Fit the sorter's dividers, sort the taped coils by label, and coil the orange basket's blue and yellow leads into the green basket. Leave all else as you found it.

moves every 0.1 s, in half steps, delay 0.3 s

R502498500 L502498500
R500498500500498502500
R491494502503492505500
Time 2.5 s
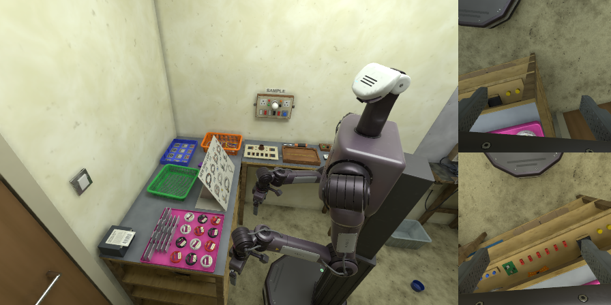C536 R542723434500600500453500412110e629685453 L513723352500600500453500412110e601684344

R475488503506480511500
R457482501508466518500
R441474500513454525500
R427464497518442530500
R418454491523428535500
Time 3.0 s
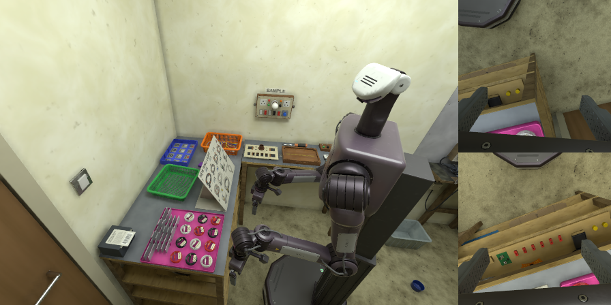C536 R536720434492600504467501405110e626685455 L513723352500600500453500412110e601684344

R414444482531416537500
R414438472537408538500
R418438462543400538500e449470557
R428440454551394537500e449464559
R441444449560390535500e447456560
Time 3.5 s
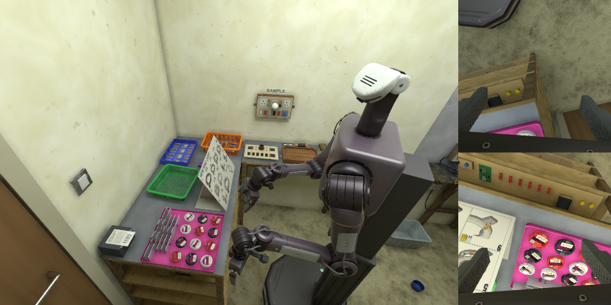C536 R510706429451587508542532415110e614681467 L513723352500600500453500412110e601684344

R458456448565386532500e446448562
R477472454570386527500e448440563
R495490466573386523500e453434560
R510504482574390517500e459430559
R522518503573394513500e464424556 L504498501
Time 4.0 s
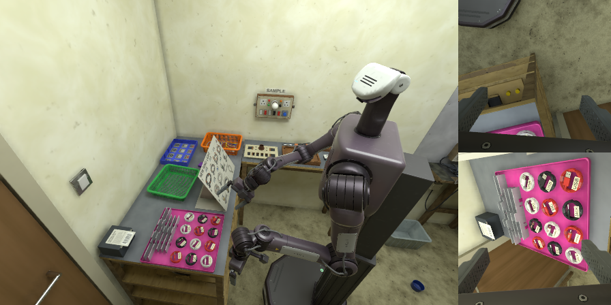C536 R498695416429570490569572509110e599667484 L513723352500600500453500412110e601684344

R531526527568400506500e471422551
R537530549565408501500e476420546
R541530566558416496500e481422541
R545526579553422491500e486424536
R546518585546432487500e492428531
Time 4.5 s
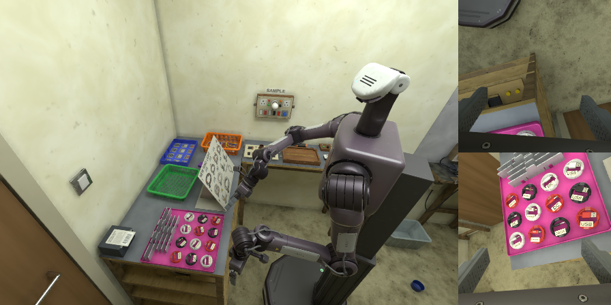C536 R503700419443577473505536593110e590646499 L513723352500600500453500412110e601684344

R543510587538444485500e495436523
R540502582531452486500e500446520
R536498573525460487500e499452514
R532496562519470488500e500460510
R525494548515478489500e499468506
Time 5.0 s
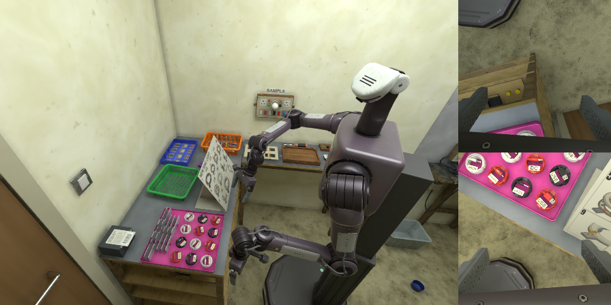C536 R515705442468593480448501585110e589628508 L513723352500600500453500412110e601684344

R518494532510486492500
R509496516505492497500
R505498505
hold
hold
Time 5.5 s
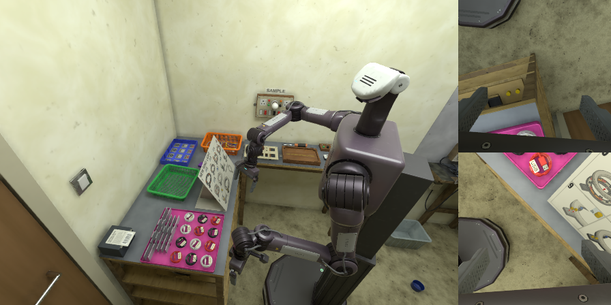C536 R520704454479597486432496573110e590620510 L514723352500600500453500412110e601684344

hold
hold
hold
R504498499
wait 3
R502498500 B500499503
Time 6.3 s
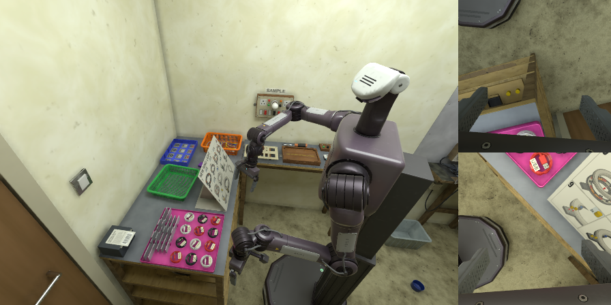C536 R521704454479597486432496573110e590620510 L514723352500600500453500412110e601684344

B501495509
B501490517
B501486524
B502482532
B503478539
B504474546
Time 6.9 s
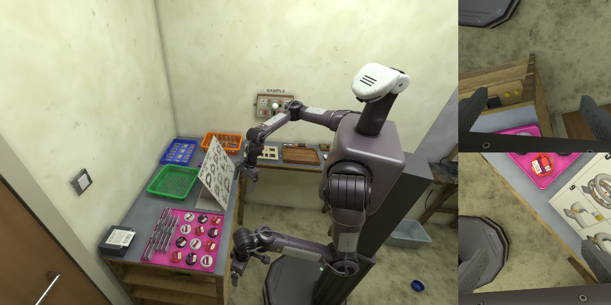C536 R519704452480597486429496571110e586620512 L516723350500600500457500410110e605684347

B504471552
B505467559
B506464564
B506462568
B507460571
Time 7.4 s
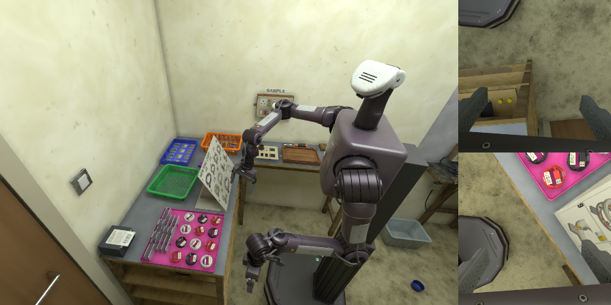C536 R516704446483597482418496557110e570620516 L530723345500600500473500404110e619684358

B507458575
B507457578
B508456579
B508455581
B508455581
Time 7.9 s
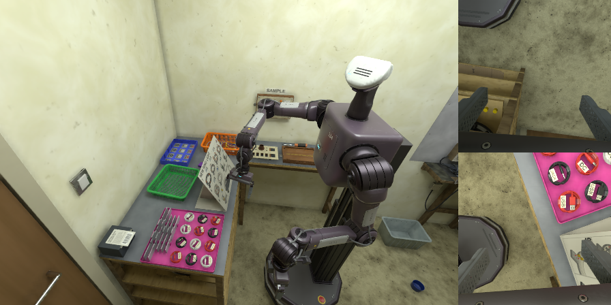C536 R512704435488597478406496533110e544620517 L553723342500600500500500400110e636684379

B508456580
B508457578
B507458577
B507459574
B506461570
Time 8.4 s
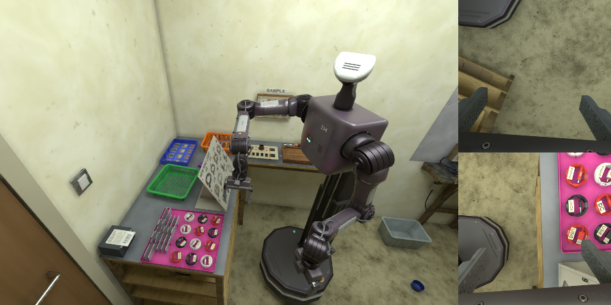C536 R511704422496597476400496502110e516620510 L579723347500600500531500405110e646684407

B506463566
B505466561
B505469555
B504472549
B503476543
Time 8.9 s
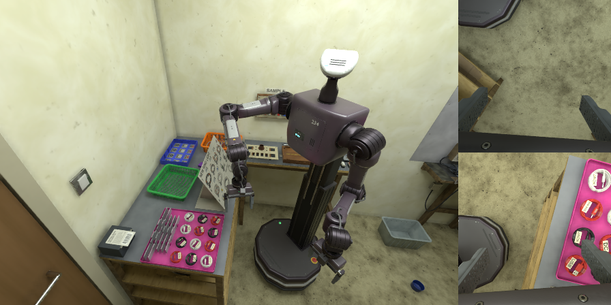C536 R514704411502597475403496475110e496620497 L600723357500600500556500417110e648684432

B502480536
B502484529
B502489521
B501493513
hold
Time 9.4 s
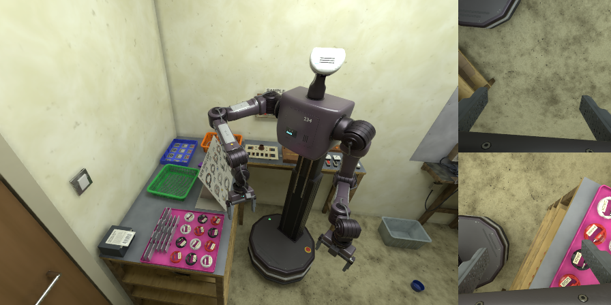C536 R517704404507597476409496459110e485620487 L611723366500600500569500428110e646684447

B500499502
B500499502
B500498503
B500497505
B500496507
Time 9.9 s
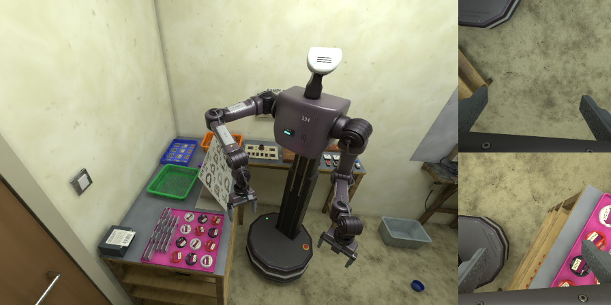C536 R518704403507597476411496455110e484620485 L614723368500600500572500430110e646684450

B501495508
B501495509
B501494510
B500494511
B500493513
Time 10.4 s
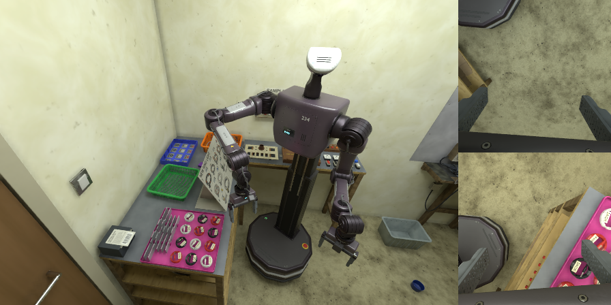C536 R519704402508597477412496453110e482620483 L615723369500600500574500432110e645684452

B501492514
B501492514
B501492515
B501491516
B501491516
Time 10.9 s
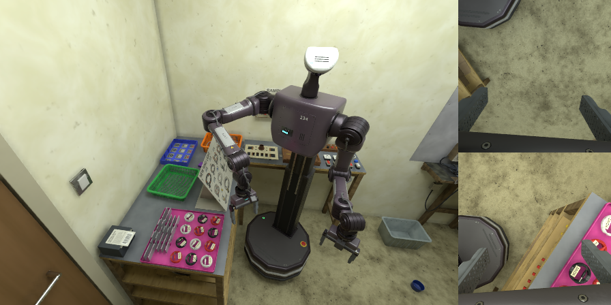C536 R520704400509597477414496449110e479620480 L618723372500600500577500436110e644684457

B501491517
B501490517
B501490517
B501490517
B501491517
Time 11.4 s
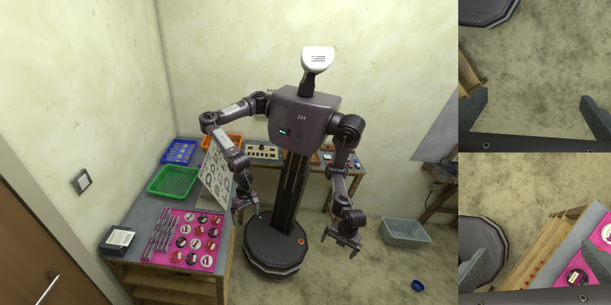C536 R522704398511597478418496443110e476620475 L622723377500600500581500441110e642684463

B501491517
B501491516
B501491516
B501491515
B501492514
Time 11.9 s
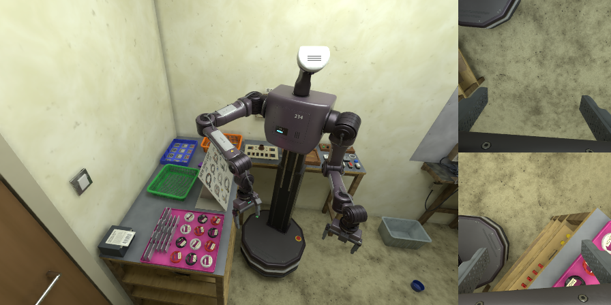C536 R524704396512597478421496438110e473620469 L625723381500600500584500446110e639684468

B501493514
B501493513
B501493511
B501494510
B500495509
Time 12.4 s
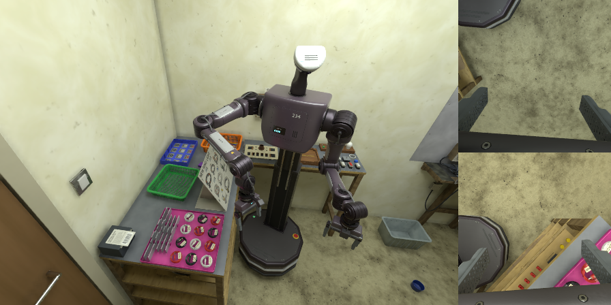C536 R526704395513597479425496434110e471620465 L627723385500600500587500451110e637684473

B500496508
B500497506
B501497505
B501498504
hold
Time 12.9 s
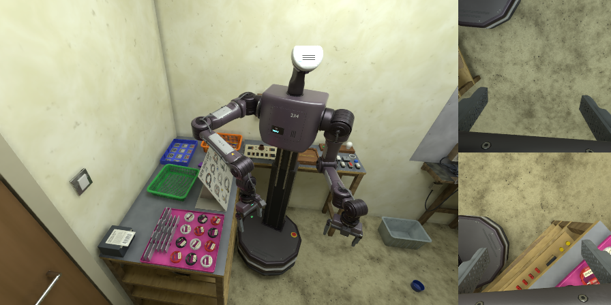C536 R527704394514597479427496431110e470620462 L628723388500600500589500454110e635684476

hold
hold
hold
hold
hold
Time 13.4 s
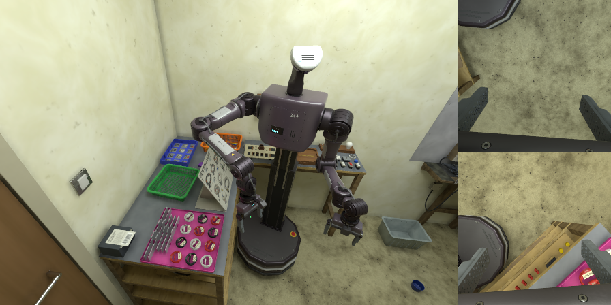C536 R527704393514597480428496431110e469620461 L629723388500600500589500455110e635684476

hold
hold
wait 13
R495488503500500500460
R487476505500500500460
R458468508500504500460
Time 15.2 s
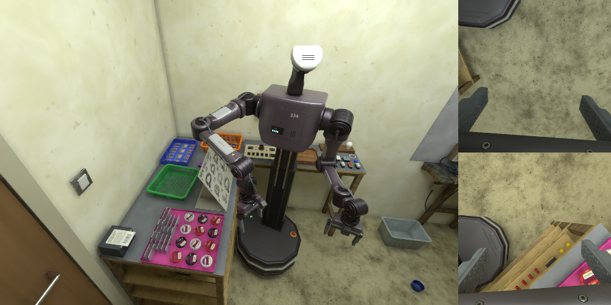C536 R527704393514597480428496431110e470620461 L629723388500600500589500455110e635684476

R428468512500510500500
R403472515502516500500
R388478518502522500500
R382484516502528500500
R382492518502532498460
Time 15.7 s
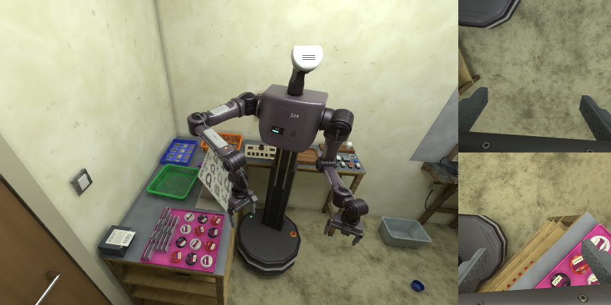C536 R509696396512597479422496438108e463616470 L629723388500600500589500455110e635684476

R384498519502536498460
R384500519502538498460
R382500516500540500460
R382500518500540500470
R384498519498538498500
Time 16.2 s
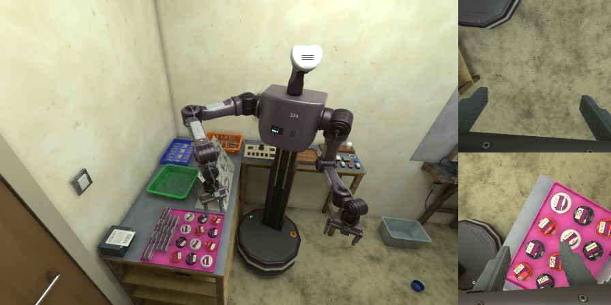C536 R479695400507597478407499463043e454615485 L629723388500600500589500455110e635684476

R384496519498536498500e493494525
R384498519498534500500e495494513
R386494519498530502500e498496512
R387490521498522500500e498494500
R390482518498516502500
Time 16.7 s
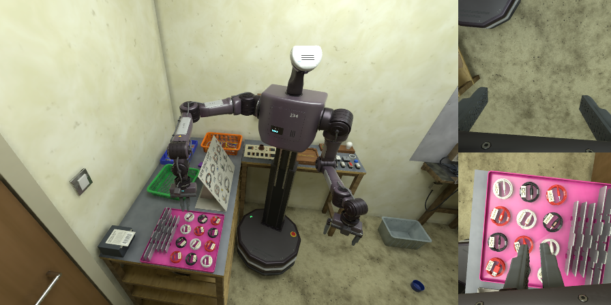C536 R446695405501597476400500499013e452614494 L629723388500600500589500455110e635684476

R403472516498510502500
R421468514
R451478508
R481494504500500502500
R495500503
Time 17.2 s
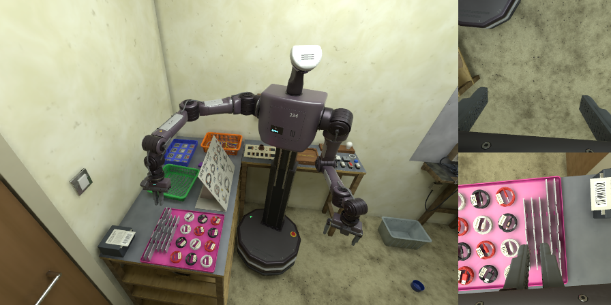C536 R417690410498597474401501512013e452611493 L628723388500600500589500455110e635684476

hold
R504498501
hold
hold
hold
R506498501
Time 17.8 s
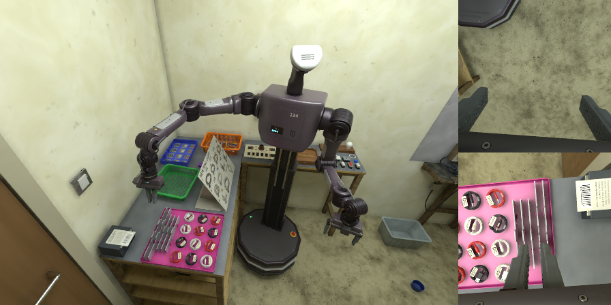C536 R413689410497597474401500512013e452611491 L628723388500600500589500455110e635683476

hold
R506496501
hold
hold
hold
R502502502 L502502500
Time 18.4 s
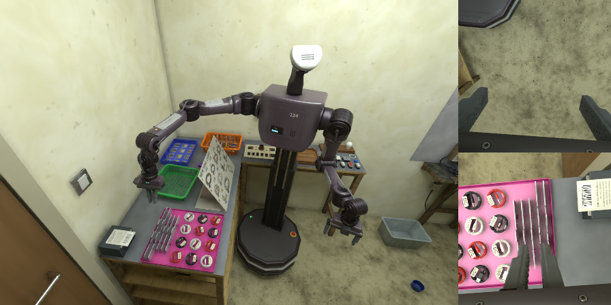C536 R414689410497597474401500512013e452611492 L629723388500600500589500455110e635684476

R504510503e501512494 L502512500e501516494
R504522501e501526494 L502524502e501530494
R502534500e501538494 L502536502e501540496
R502542500e502544492 L502544500e499542496
R504552501e502548492 L504554501e496542497
R504546501e501544494 L504548501e498540498
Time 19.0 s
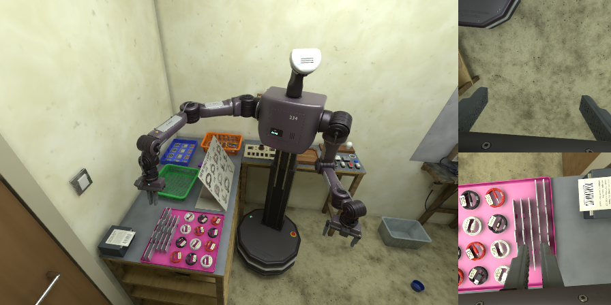C536 R414694410497597474401500512013e452616492 L628728388500600500589500455110e635689476

R504538503e501540494 L502540502e501540496
R504534503e501540494 L502538500e501540496
R504534503e501540494 L504536501e501540494
R502534502e501540494 L502536500e501540494
R502536500e501540494 L502538500e501540496
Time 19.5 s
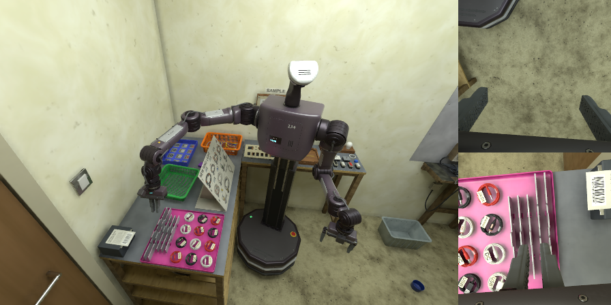C536 R414707410497597474401500512013e452628492 L628741388500600500589500455110e634700476

R504536501e501540494 L502538500e501540496
R504538501e501540494 L502540502e501540496
R504538503e501540494 L502540502e501540496
R504536503e501540494 L502538500e501540496
R502534500e501540494 L502538500e501540496
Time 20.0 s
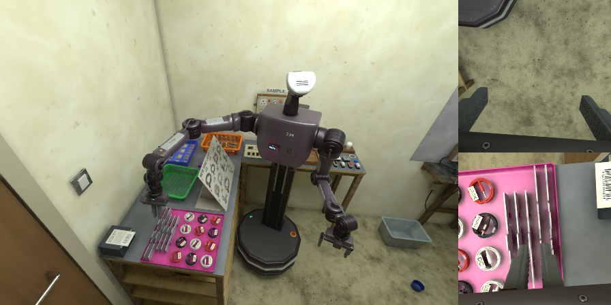C536 R414718410497597474401500512013e452639492 L629752388500600500589500455110e634711476

R502530500e501538494 L502532500e503540495
R504520501e501530494 L502522500e508536493
Le505520495
hold
hold
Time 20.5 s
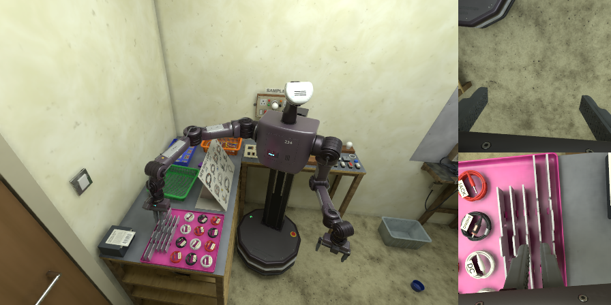C536 R414728410497597474401500512013e452650492 L628762388500600500589500455110e635722476

hold
hold
R500514502
R497530504
R495548505
R492560507
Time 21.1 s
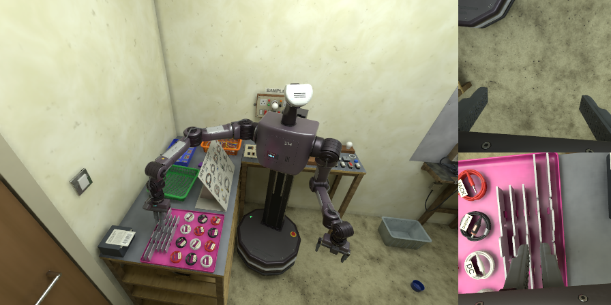C536 R414728410497597474401500512013e452650491 L629762388500600500589500455110e635723476

R497562505
R500552502
R502538502500502502500
R504524503
R504510501
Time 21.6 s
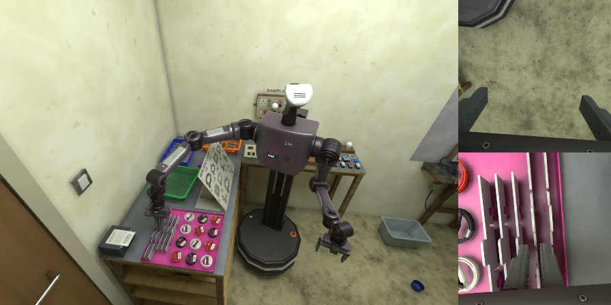C536 R412743411497597475401501512013e453657489 L628762388500600500589500455110e635723476

hold
hold
R502502500500500500487
R502504500 L502500500
hold
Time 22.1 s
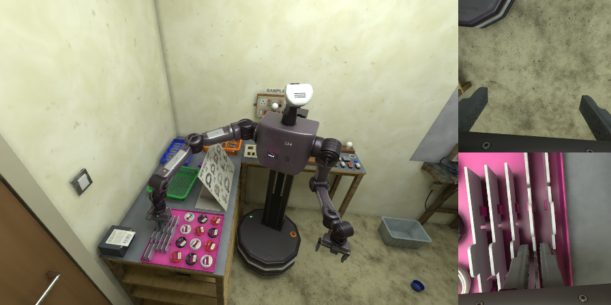C536 R412747411496597474401500513013e454658488 L629762388500600500589500455110e635723476

hold
hold
hold
R504504503
hold
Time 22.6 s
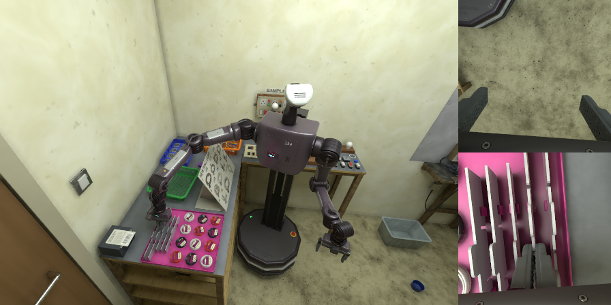C536 R412747411496596474401500513002e454658488 L629762388500600500589500455110e635723476

hold
hold
hold
hold
hold
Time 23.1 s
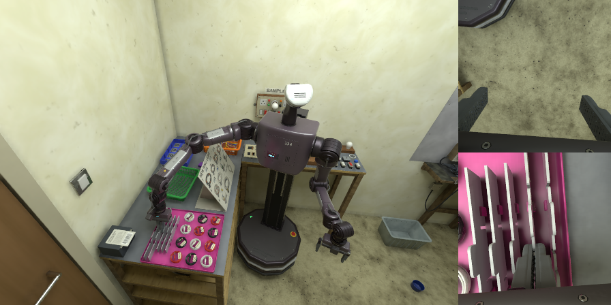C536 R412747411496596474401500513002e454658488 L629762388500600500589500455110e635723476

hold
hold
hold
hold
hold
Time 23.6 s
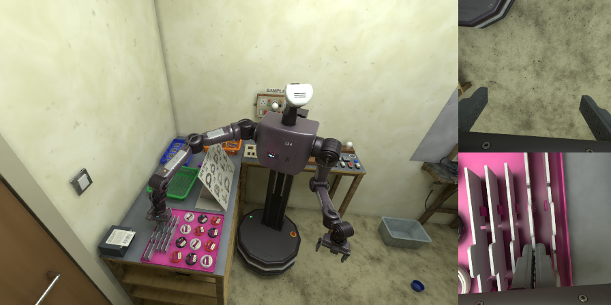C536 R412747411496596474401500513002e454658488 L629762388500600500589500455110e635723476

hold
R504492503
R504476503
R504450501
R503430505
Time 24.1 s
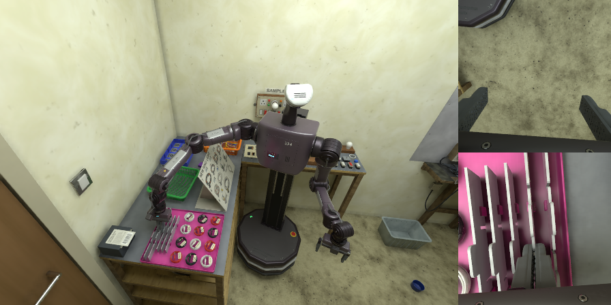C536 R412747411496597474401500513002e454658489 L629762388500600500589500455110e635723476

R499416514495510495500
R492414527489524492500
R486432546488540491500
R485454562486552491500
R487474571488560491500
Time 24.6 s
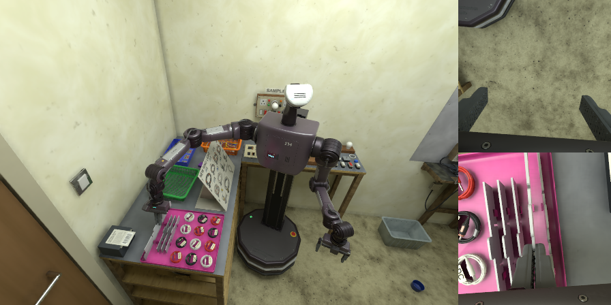C536 R411729414497596471403504522002e451651497 L629762388500600500589500455110e635723476

R490484576491562492500
R494494578498564491500
R497504585502564492500
R499512592504564493500
R500516600504564493500
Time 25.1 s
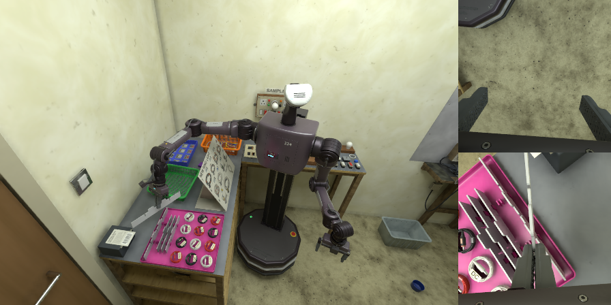C536 R407722433486593467431514570002e450651522 L629762389500600500589500455110e635723476

R500516608503564495500
R501512615503564496500
R501508623501562496500
R500504627498560498500
R500502629498558498500e539492569
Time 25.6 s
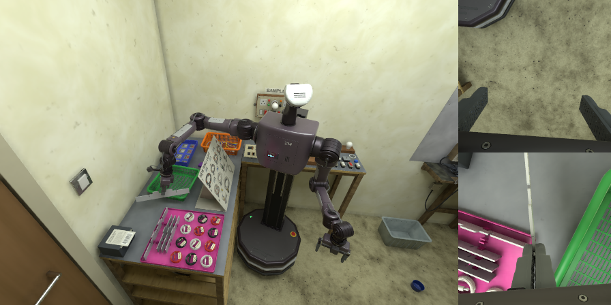C536 R407726462475595482486515598002e455650541 L629762388500600500589500455110e635723476

R500500629498554498500e541498566
R498498628500552500500e545496560
R498498628500550500500e546492554
R496500628500548500500e547490549
R492500627500546500500e544494542
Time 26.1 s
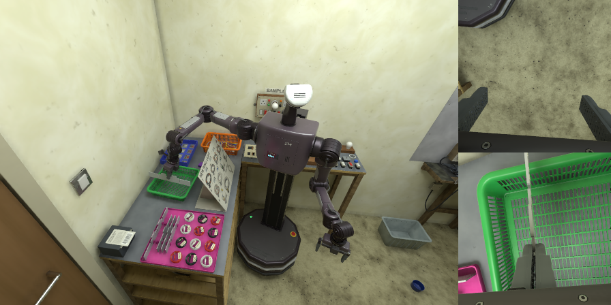C536 R406727498470595496539516591002e467648560 L629762388500600500589500455110e635723476

R488498628498546500500e540496535
R486498626498546500500e533498527
R482498625498546498500
R478496624498544498500
R476496626498544498500e498478498
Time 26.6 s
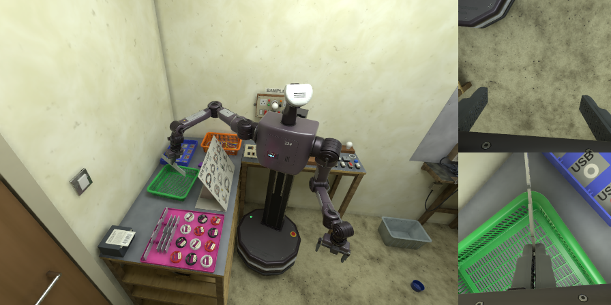C536 R403727534472596508575517564002e479646572 L629762388500600500589500455110e635723475

R473494621499544496500e488484489
R473496611499542496500e473496480 L502500500
R475502599499538496500
R480502586501534494500e457494462
R485500572504530493500e451494453
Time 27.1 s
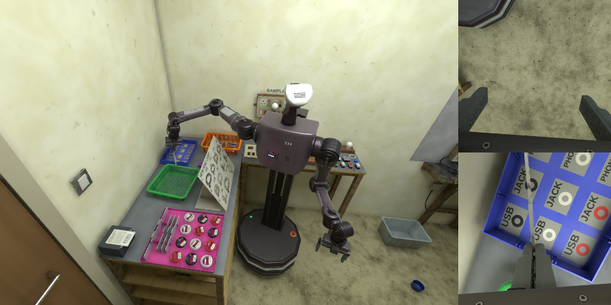C536 R396727567482597516596514526002e478643571 L629762388500600500589500455110e635723475

R490500559504526493500e451498449
R496498550504524493500
R504492540506522491500
R513494527506520489500
R512516519506514491500
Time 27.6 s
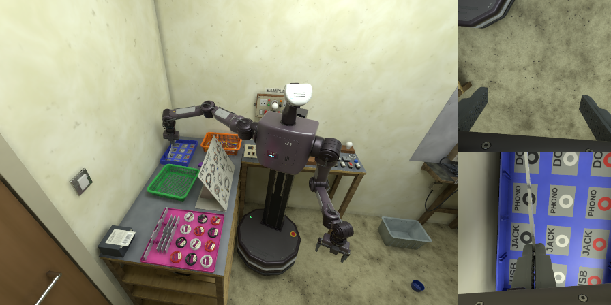C536 R391728587494597521600507498002e466643558 L628762388500600500589500455110e635723475

R509536514503508495500
R506538509
R505530505
R506516501
hold
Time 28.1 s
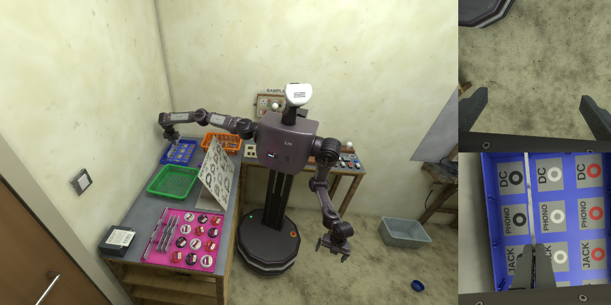C536 R393734592504597525599500487002e458650547 L628762388500600500589500455110e635723475

hold
hold
hold
hold
R502496500
hold
